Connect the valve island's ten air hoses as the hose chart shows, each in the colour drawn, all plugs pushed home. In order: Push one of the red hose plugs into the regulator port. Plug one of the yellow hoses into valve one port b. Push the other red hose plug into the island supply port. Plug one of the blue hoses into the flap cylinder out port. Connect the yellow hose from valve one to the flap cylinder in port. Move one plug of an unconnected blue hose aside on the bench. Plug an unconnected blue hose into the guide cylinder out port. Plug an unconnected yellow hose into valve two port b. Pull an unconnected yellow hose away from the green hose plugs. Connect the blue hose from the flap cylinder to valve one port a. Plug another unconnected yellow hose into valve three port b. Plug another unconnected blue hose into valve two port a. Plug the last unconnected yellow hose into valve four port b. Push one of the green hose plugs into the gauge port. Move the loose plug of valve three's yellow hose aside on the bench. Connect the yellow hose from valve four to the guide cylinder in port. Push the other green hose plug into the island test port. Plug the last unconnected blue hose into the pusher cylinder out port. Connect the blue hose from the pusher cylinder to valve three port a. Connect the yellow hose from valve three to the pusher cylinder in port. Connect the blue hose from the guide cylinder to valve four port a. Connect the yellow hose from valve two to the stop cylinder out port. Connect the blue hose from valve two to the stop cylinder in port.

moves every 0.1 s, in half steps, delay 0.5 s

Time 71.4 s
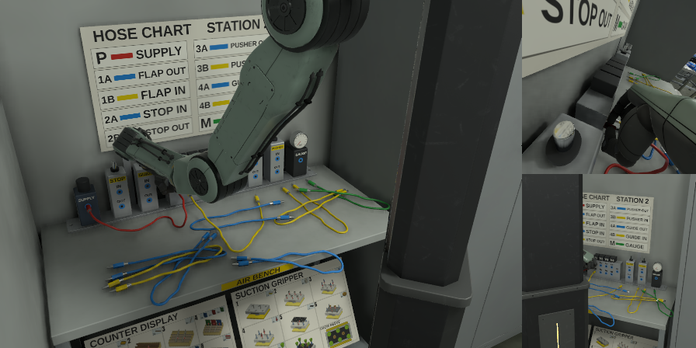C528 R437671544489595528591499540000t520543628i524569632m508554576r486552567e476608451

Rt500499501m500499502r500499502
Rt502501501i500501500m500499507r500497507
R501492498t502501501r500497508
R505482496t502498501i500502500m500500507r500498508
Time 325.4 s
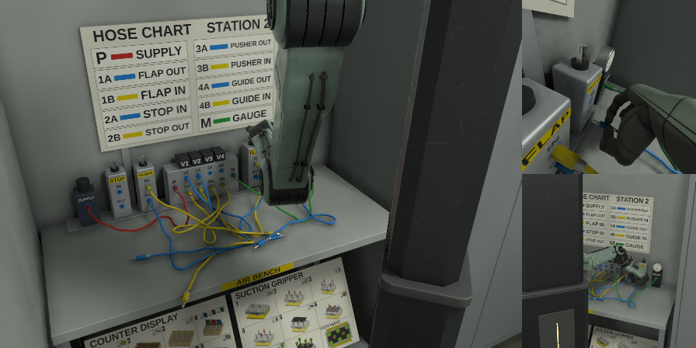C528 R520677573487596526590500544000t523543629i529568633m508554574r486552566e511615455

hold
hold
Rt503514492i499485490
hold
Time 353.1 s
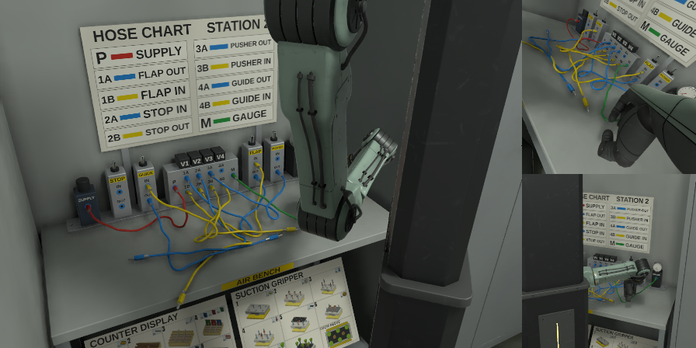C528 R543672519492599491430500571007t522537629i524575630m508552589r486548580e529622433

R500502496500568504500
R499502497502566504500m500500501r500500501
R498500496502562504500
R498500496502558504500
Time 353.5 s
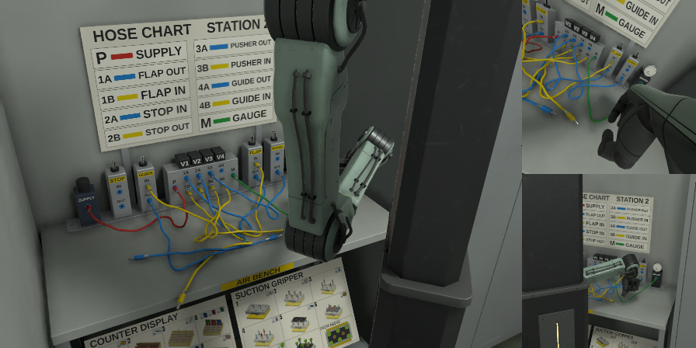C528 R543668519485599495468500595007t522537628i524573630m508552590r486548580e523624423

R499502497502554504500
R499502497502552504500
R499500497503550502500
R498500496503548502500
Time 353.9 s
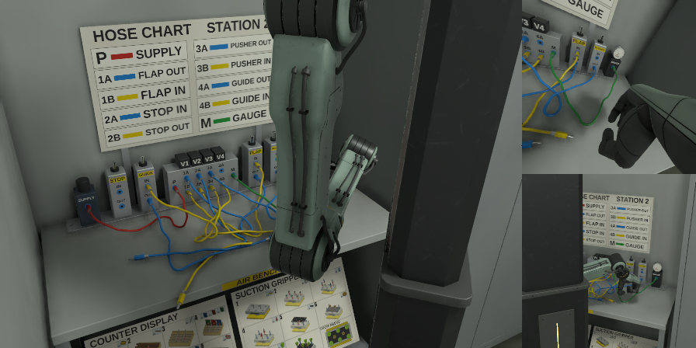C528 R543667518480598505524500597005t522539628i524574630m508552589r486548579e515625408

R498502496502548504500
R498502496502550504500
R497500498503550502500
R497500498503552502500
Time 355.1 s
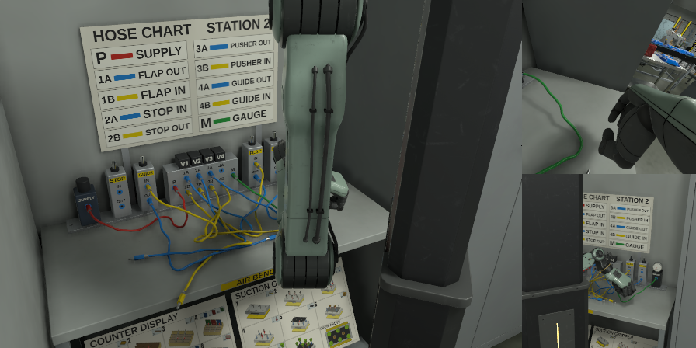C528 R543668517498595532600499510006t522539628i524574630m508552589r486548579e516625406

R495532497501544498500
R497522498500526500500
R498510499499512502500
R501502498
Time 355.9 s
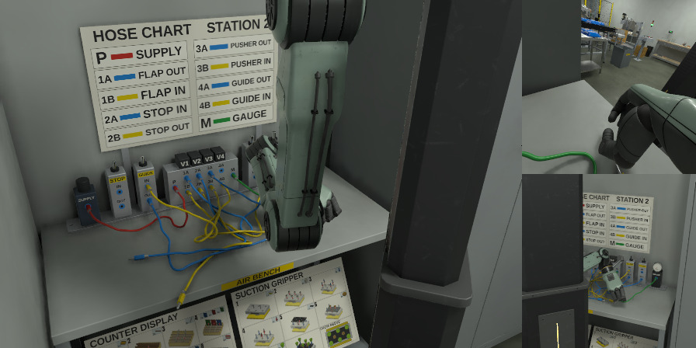C528 R541676516523592530580499440006t522539628i524574630m508552589r486548579e513623429

R500472500e500470500
R500458500e500460500
R500450500e500460500
R500452500e500460500
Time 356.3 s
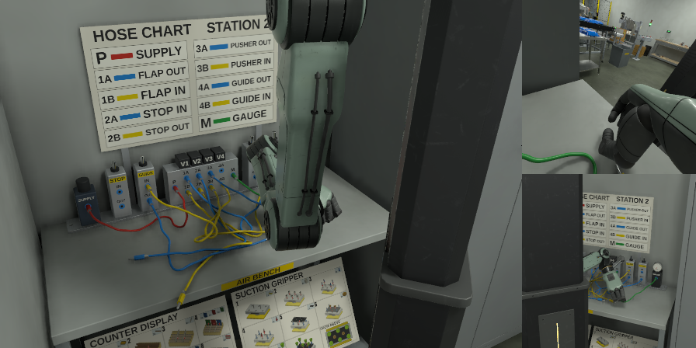C528 R542675516523593530580500440006t522539628i524574630m508552589r486548579e513623429

R500458500e500460500
R500470500e500460500
R500486500e500472500
hold
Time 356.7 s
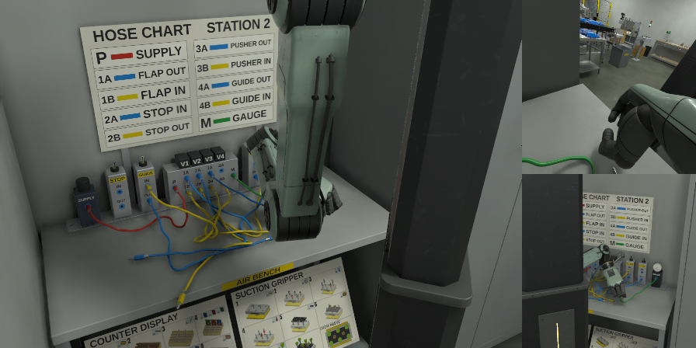C528 R542667516523593530580500440006t522539628i524574630m508552589r486548579e513616429

hold
hold
hold
R488506498500502500500t500499500i500501500
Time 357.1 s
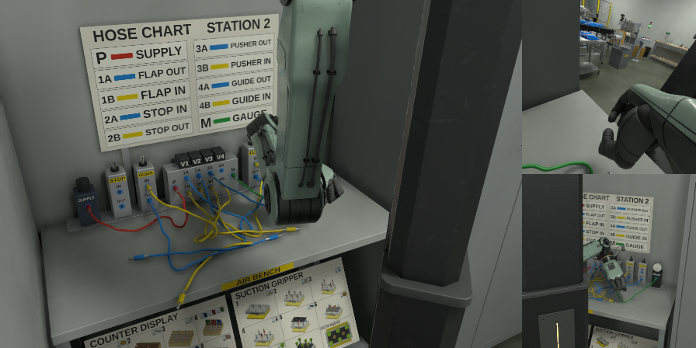C528 R542660516523593530580500440006t522539628i524574630m508552589r486548579e513608429

R472514496501506503500t500498500i500502500
R453526494500510504500
R437538489499514506500
R428544489498516508500
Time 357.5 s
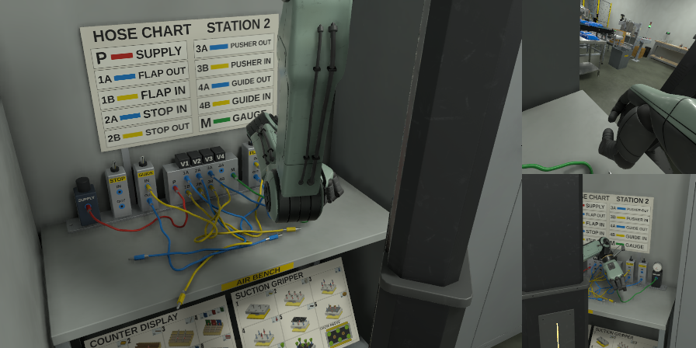C528 R542660516523593530580500440006t522539628i524574630m508552589r486548579e513608429

R429544487497518510500
R439542486499520511500
R451538486499522511500
R466528487500518509500
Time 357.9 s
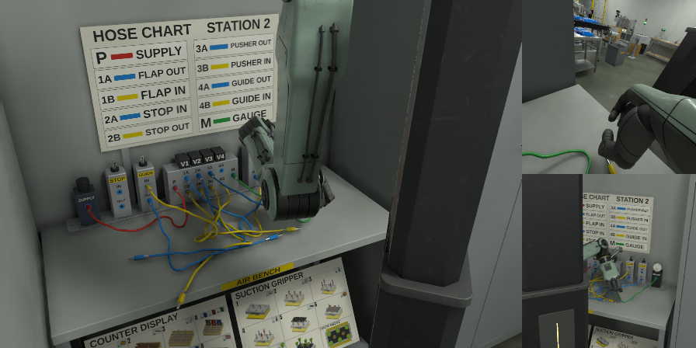C528 R532666514523593528575502434008t522537628i524576630m508552589r486548579e511607432

R481516494500512507500
R491508495
hold
hold
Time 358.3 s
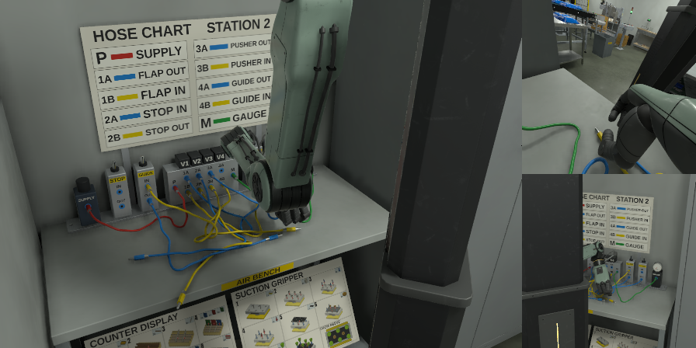C528 R518676511521595524564505423008t522537628i524576630m508552589r486548579e508606437

hold
R511510509497506501500
R521518516494512499500
R521524516495512497500
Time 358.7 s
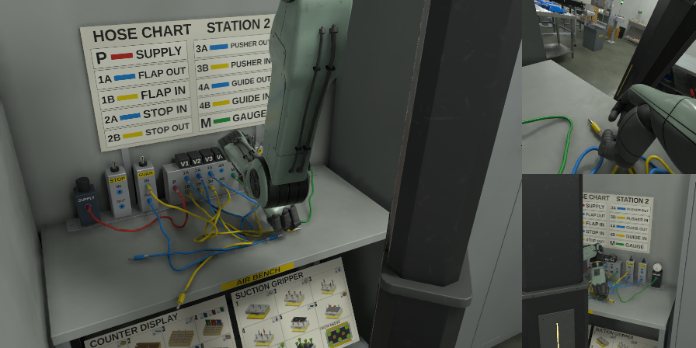C528 R515678510520595523560507420008t522537628i524576630m508552589r486548579e507605439

R515526513497510498500
R509522505
R502514501
hold
hold
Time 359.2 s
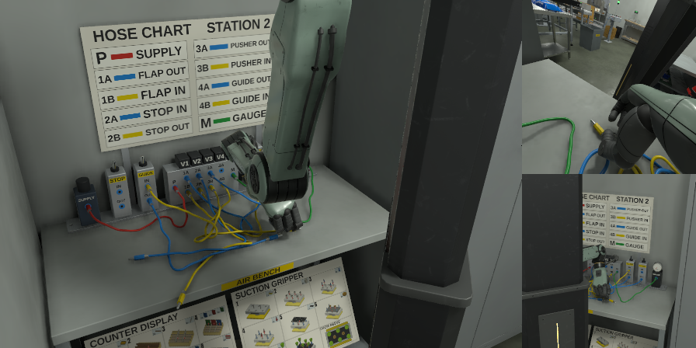C528 R518681512522596520555504417008t522537628i524576630m508552589r486548579e507603445

Rt500502500i500499500
R500502500t500505500i500496500
R500502500
Ri500496500
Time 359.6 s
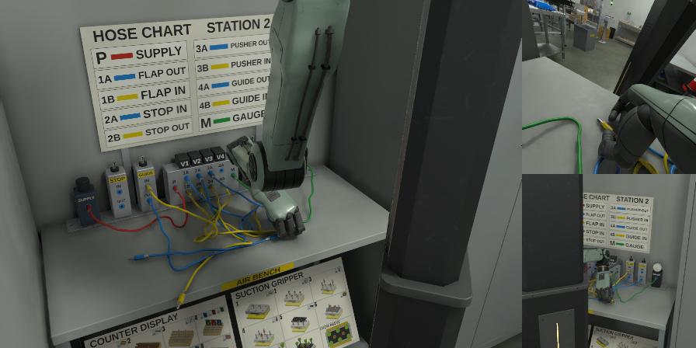C528 R520685513523596518552503415008t522537628i524576630m508552589r486548579e506602448

Ri501496500
Rt500502500i501496500
Rt500503500i500500501
Rt500503499i500497499
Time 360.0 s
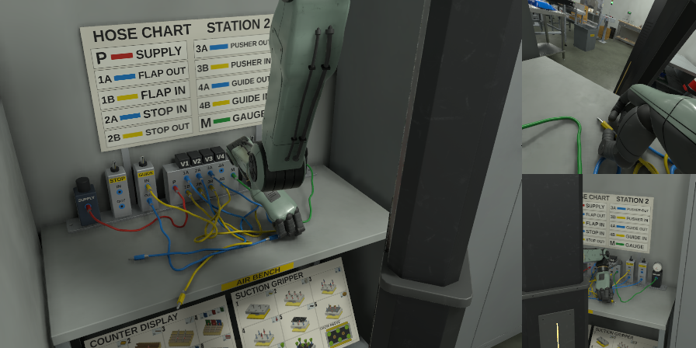C528 R520685513523596518552503415006t522539628i524575630m508552589r486548579e506602448

Rt500503498i500496498m500500499r500500499
Rm500500498r500500498
Rm500500498
Rm500500498r500500498
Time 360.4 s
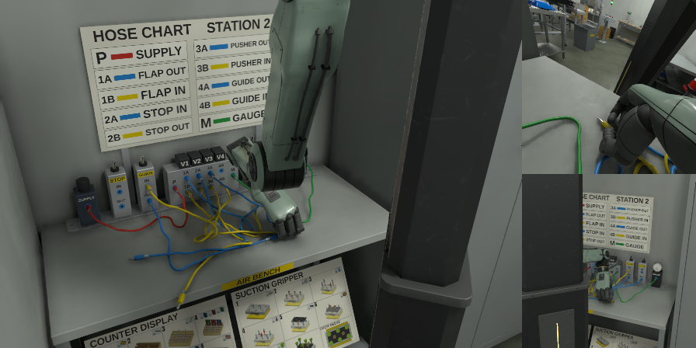C528 R520685513523596518552503415000t522542629i525570630m508552589r486548579e506602448

Ri500498500
hold
hold
Rt500502499i500499500
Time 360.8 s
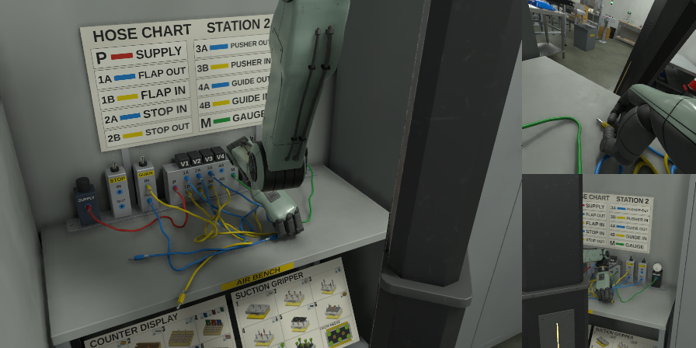C528 R520685513523596518552503415000t523543628i525568629m508552588r486548578e506602448

Rt500502500
Rt500502500i500499500
hold
hold
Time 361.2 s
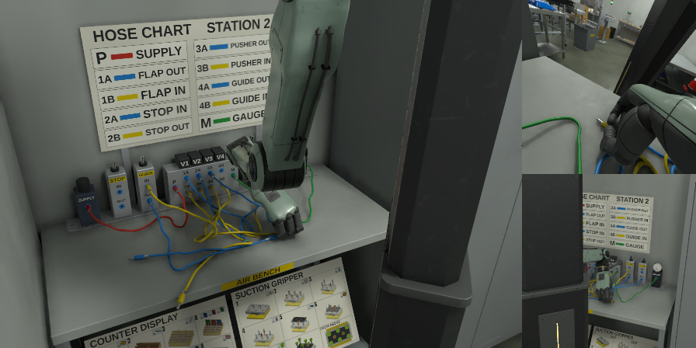C528 R520685513523596518552503415000t523544627i525566629m508552586r487548577e506602448

Ri500500501
Rt499497501i499504502m500500501r500500501
Rt500493502i499509502m500500503r500500503
Rt499492502i498510502
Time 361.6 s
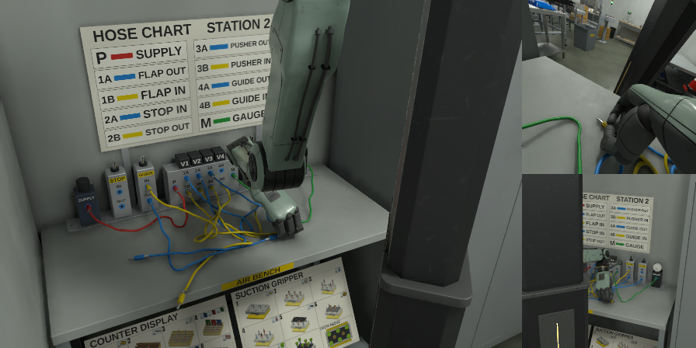C528 R520685513523596518553504415000t523545627i525565629m508552586r487548577e506602448

Rt500494501i499510502
Ri499504501
Ri500501500
hold
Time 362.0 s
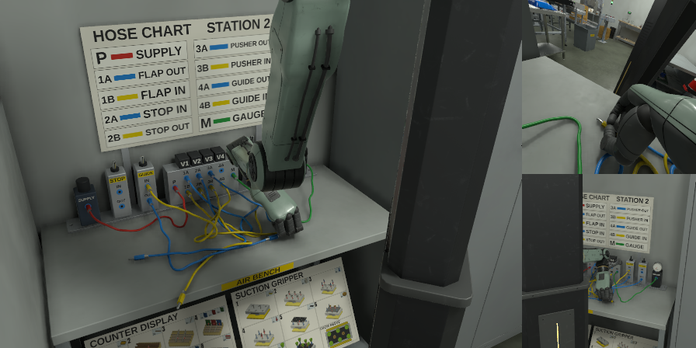C528 R520685513523596518553503415000t522544628i525566629m508552587r487548577e506602448

R500504500500502500500
R498510499498504499500
R498512499t500504500i500496500
R500508500t500505500i501495500
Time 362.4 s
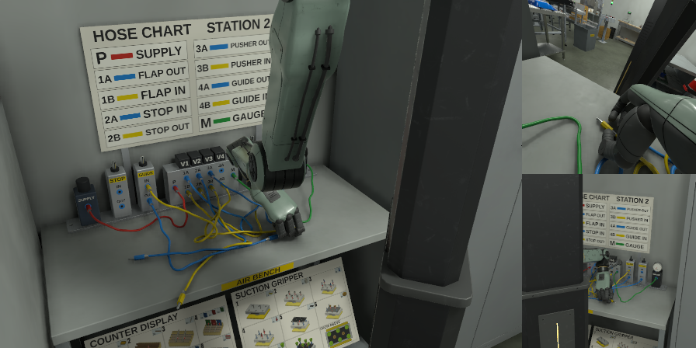C528 R520685513523596518553503415008t522537629i523576631m508552589r486548579e506602448

Ri501495500
Rt500503500i501495500
Rt500502498i500495498
Rt502514492i503485491m500500497r500500497
Rt503524486i505477485m500500496r500500496
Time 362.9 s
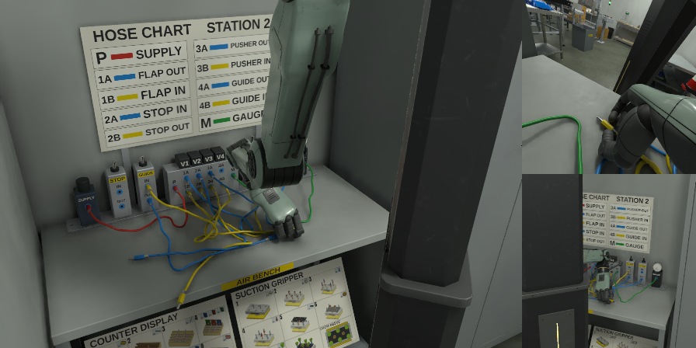C528 R520687513524596517551502414005t522539629i524574631m508552589r486548579e506601451

Rt504525485i505477485m500500496
Rt504523487i504478486m500500496r500500497
Rt503520490i504481489m500500496r500500497
Rt502516492i503484491m500500496r500500497
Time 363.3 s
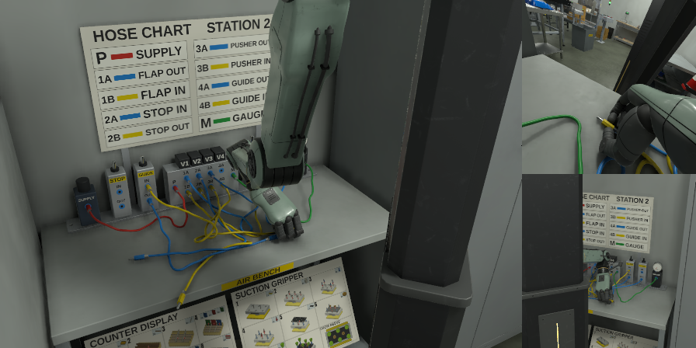C528 R520687513523596517551503414001t522541628i524570630m508552589r486548579e506601450

Rt502513494i502487493m500500496r500501497
Rt502512494i502488493m500500496r500501497
Rm500500497r500501497
Rt503515493i503485492m500501497r500501497
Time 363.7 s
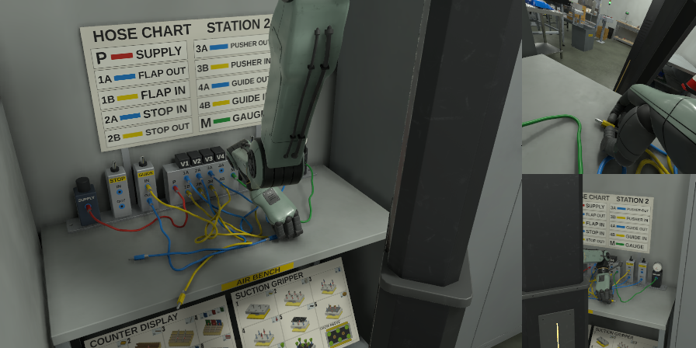C528 R520687513523596517551503414000t522544627i525567630m508552583r487548575e506601450

Rt503518491i504483490
Rt503521488i504480487m500502499r500501498
R500496500t504524486i505478485r500502499
R500486500t505526484i506475483
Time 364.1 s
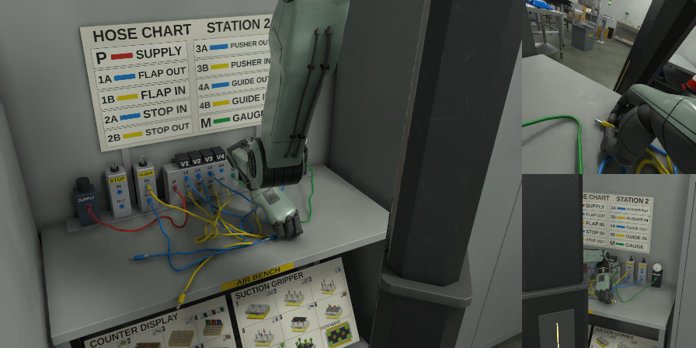C528 R520687513523596517551503414000t522543628i525567630m508552578r486549571e506601450

R500462504502496497500t504524485i505477484m500500499
R499438513505492491500t503521488i504480487m500500498r500501498
R499422525509482489500t503517491i504483490
R501414535511474485500r500500499
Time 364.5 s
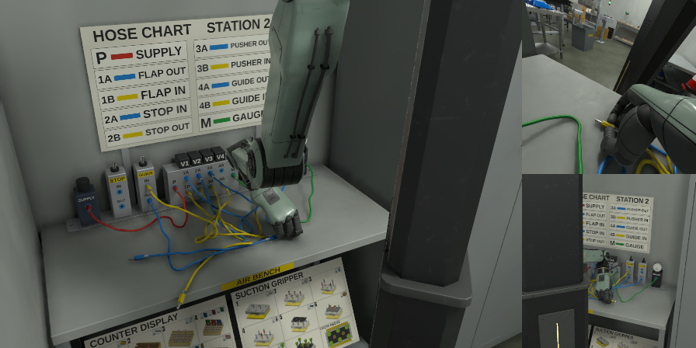C528 R520687513523596517551503414000t522544628i525567630m508554576r486551568e506601450

R502424549511462485500t503520489i504480488m500500501
R504448562507450488500t504523486i505478485r500499501
R508474571504440493500t505525484i506476483
R508490578502434497500t505527483i506475481
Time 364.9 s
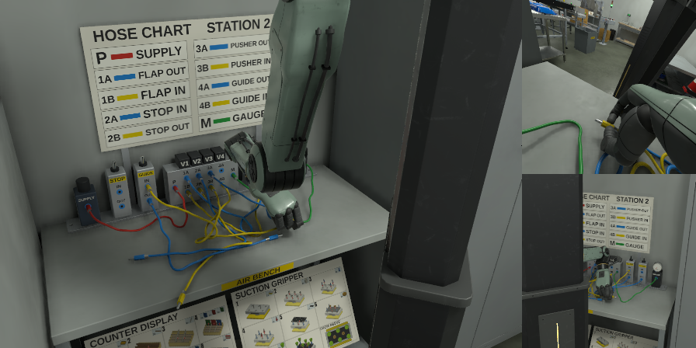C528 R520677515526594520555503417000t522544628i525567631m508554574r486553566e506603446

R509496581502432497500
R509498581501430498500
R510498584501430498500
R509498586501430498500
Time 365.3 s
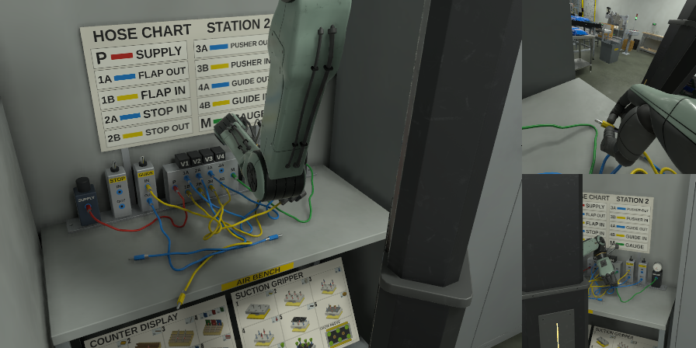C528 R520663527524591534579502439000t522544628i525567631m508554575r486552566e506604442

R507500585497434498500
R507502585489440496500
R502504582485454494500
R494510570485470494500
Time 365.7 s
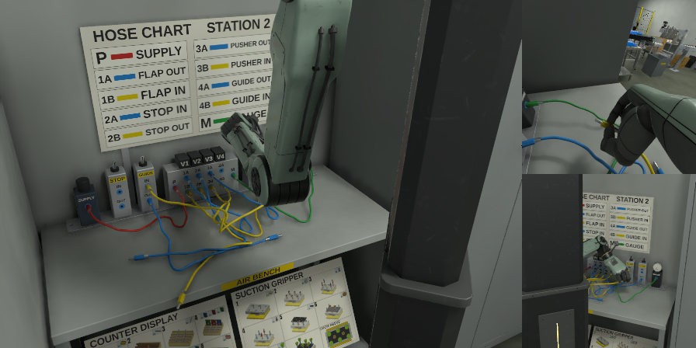C528 R522662545505591541599501486000t522544628i524567631m508554575r486552567e509605439

R491512552489484496500
R491508532
R494502515
R497500505
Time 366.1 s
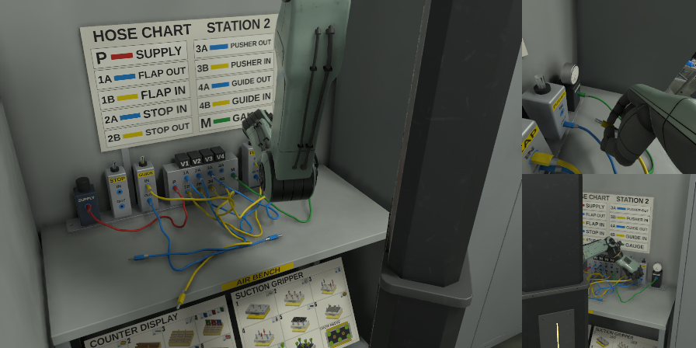C528 R522663563489594533595500532000t522544628i524567631m508554575r486552567e511602448

hold
hold
hold
hold
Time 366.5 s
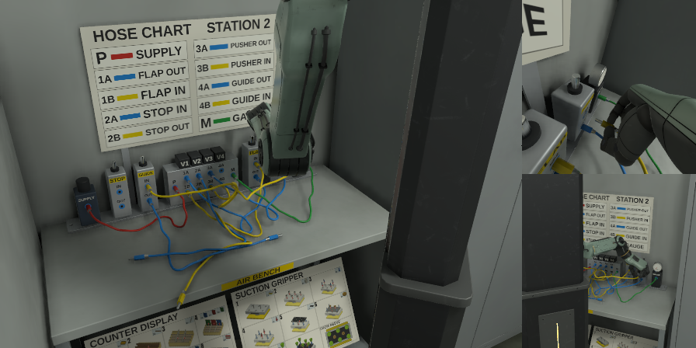C528 R520666573489596525591500541000t522544628i524567631m508554575r486552567e510598458

hold
hold
hold
R495498513500496500500
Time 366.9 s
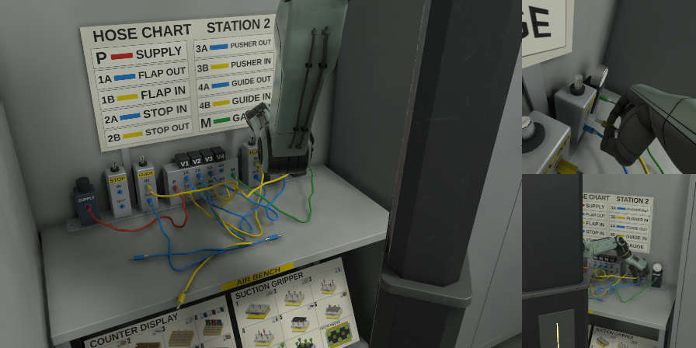C528 R520666573489596525591500541000t522544628i524567631m508554575r486552567e510598458

R489496524500494500500
R492496518t504523486i505477485
R496500507t504522487i505479486
Rt504524485i505477484
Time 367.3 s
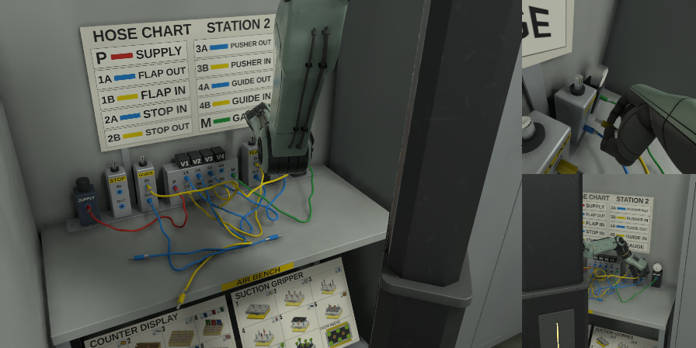C528 R520666573489596525591500541000t522544628i524567631m508554575r486552567e510598458

Rt505527483i506474481
hold
hold
hold
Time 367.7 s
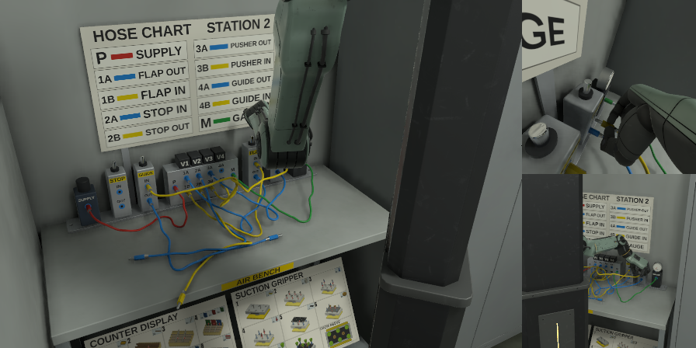C528 R519665576488596525590500543000t522544628i524567631m508554575r486552567e510596461

hold
hold
hold
hold
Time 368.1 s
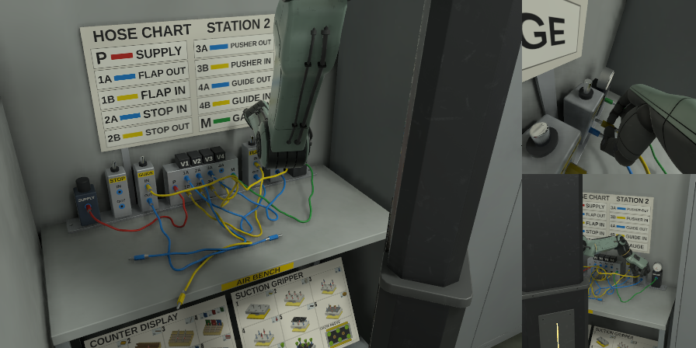C528 R518665576488596525590500543000t522544628i525567631m508554575r486552567e510596461

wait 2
R499500502
R498500503
R496500507
R496498511
R492498514
R489498515
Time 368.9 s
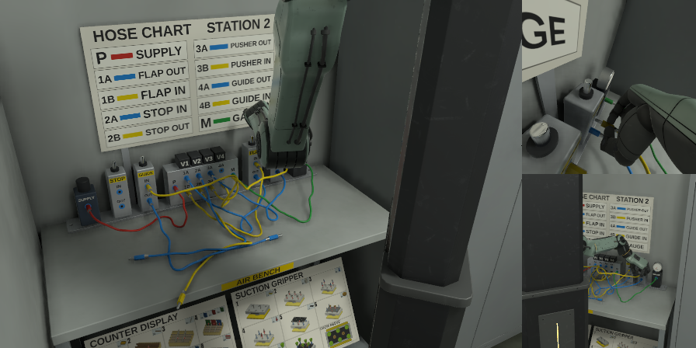C528 R518665576488596525590500543000t522544628i525567631m508554575r486552567e510596461

R488496516
R487496518
R485496519
R481496521
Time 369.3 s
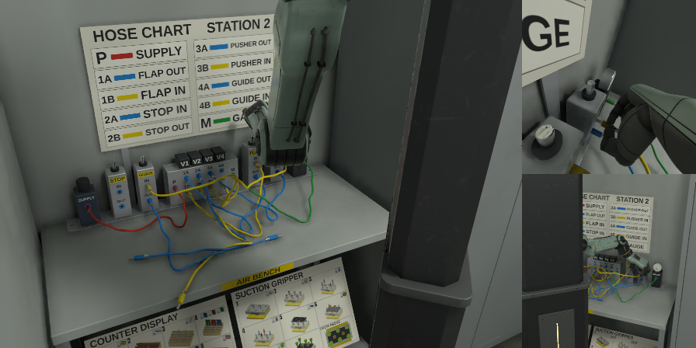C528 R518665578488596525590500543000t522544628i525567631m508554575r486552567e509595463

R479496525
R478496527
R479496520
hold
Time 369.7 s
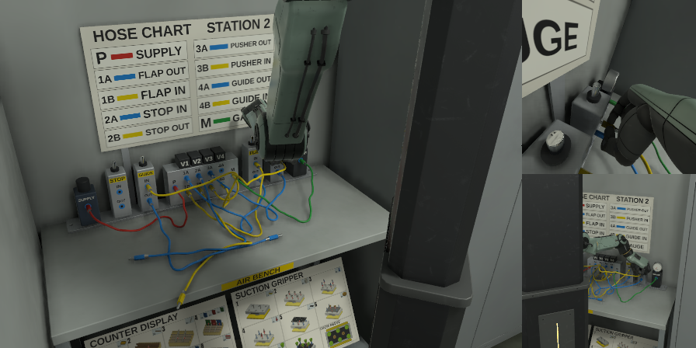C528 R517665580488596525591500542000t521544628i524568631m508554575r486552567e508593466

hold
hold
R492498507
R500500496500498500500t506520488i505479486
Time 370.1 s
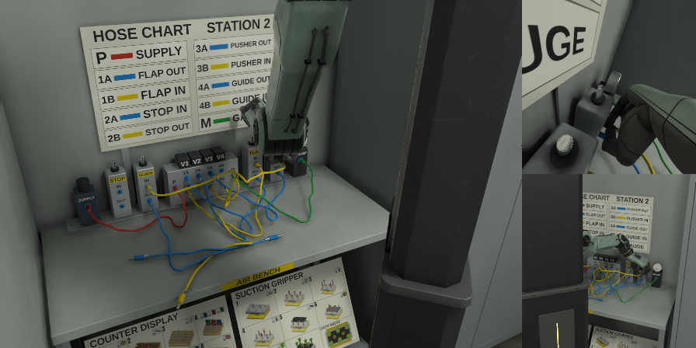C528 R516665581488596524591500542000t519545628i524568631m508554575r486552567e508591468

R503500495t501507496i501492496
Rt499500500i500500501
Rt499500500i500501500
R499502497500500500500t499499500
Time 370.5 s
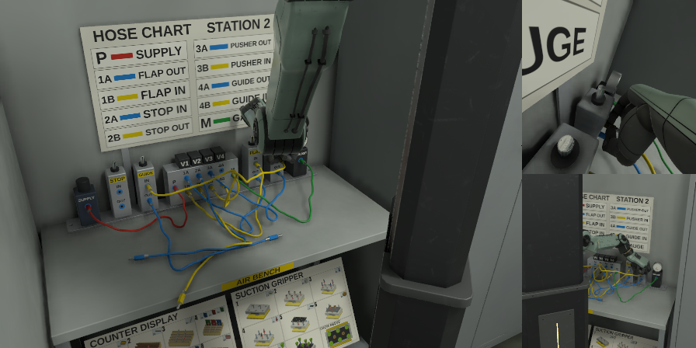C528 R516665581488596525591500542000t519545628i524568632m508554575r486552567e508591468

R501502498i500500499
Rt500497499i500502499
R501502498t500494499i499505499m500499504r500499504
Rt502494500m500499507r500497507
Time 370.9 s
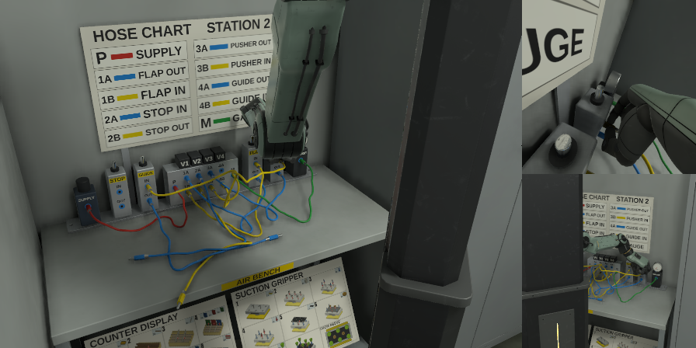C528 R516665581488596525590500543000t520544629i524570633m508554575r486552567e508593466

R498498499t502497501i500502500m500500507r500497508
Rt502500501m500500507r500498507
R500494500m500500506r500500506
R502484497t501499500i500501499m500499506
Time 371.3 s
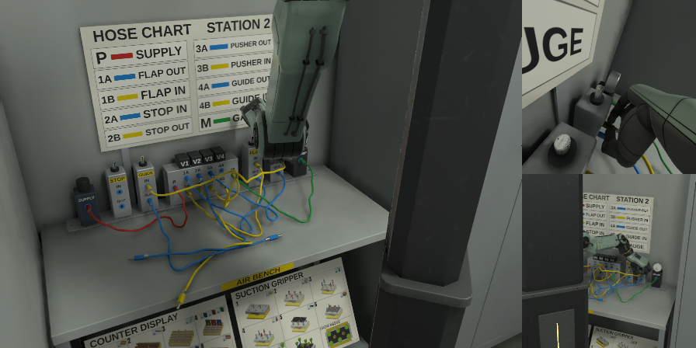C528 R516665581488596525591500542004t519540628i524573631m508554576r487551568e508593466

R507464488
R510446478502502501500
R515436465503506502500
R519436451503510502500
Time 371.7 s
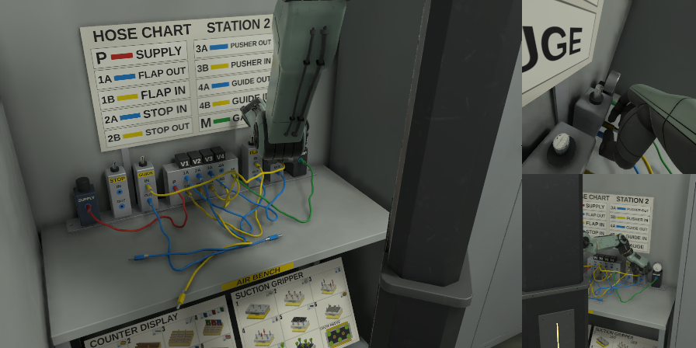C528 R516665581488596525591500542007t522538629i524575631m508553586r487548578e508593466

R524452431503516502500
R525476413502524501500
R524496398499528502500
R523508391499532502500
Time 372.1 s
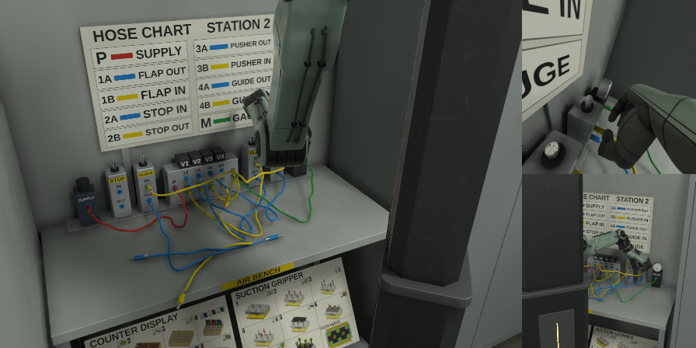C528 R519654576488596527591500540008t522537629i524576630m508553589r487549579e510597459

R525514388499534502500
R525514388498534503500
R516520392498536503500
R504528396499538502500
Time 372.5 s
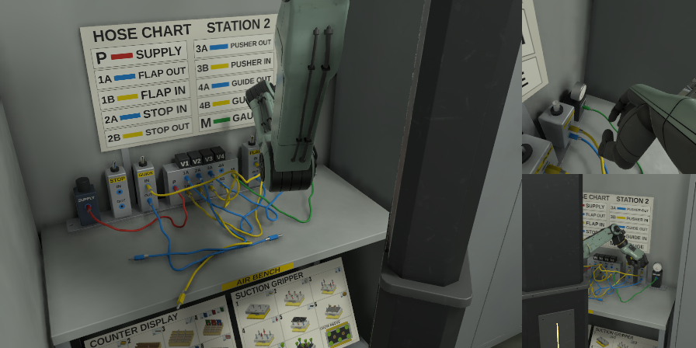C528 R524647558491595530597501525008t522537629i524576630m508553589r487549579e512604444

R485540406499542502500
R464552415498546503500
R450562423498548503500
R442566428498548503500
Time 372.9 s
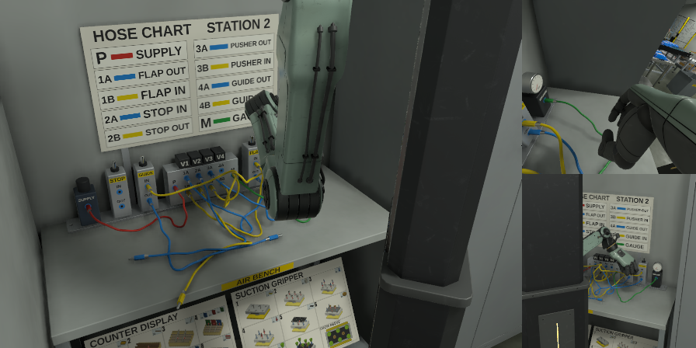C528 R529650533497595532600504499008t522537629i524576630m508553589r487549579e513608427

R441562438498542503500
R441556450498538503500
R442550465495532504500
R445542475495524504500
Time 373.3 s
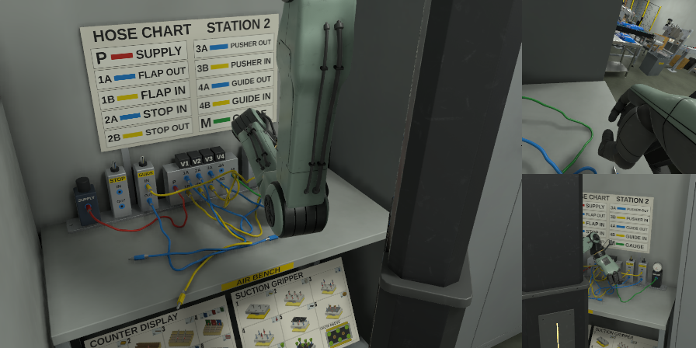C528 R522661514506594532594506466008t522537629i524576630m508553589r487549579e513609420

R458530485496516502500
R473520491498510503500
R487510495
R497502498499502502500
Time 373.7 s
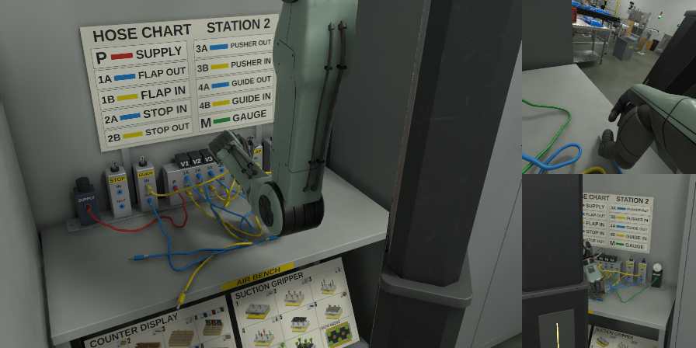C528 R510673503513595529580507441008t522537629i524576630m508553589r487549579e510608423

hold
R499500502
R499502502
R507512508497508501500
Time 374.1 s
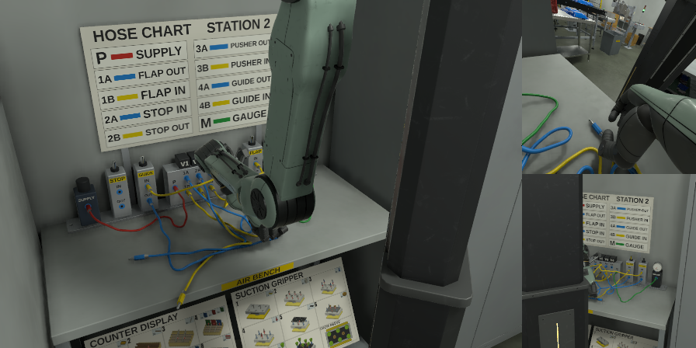C528 R503678500515595527575507434008t522537629i524576630m508553589r487549579e508608427

R514524515494516499500
R517532519494518499500
R513532517496516500500
R507526508
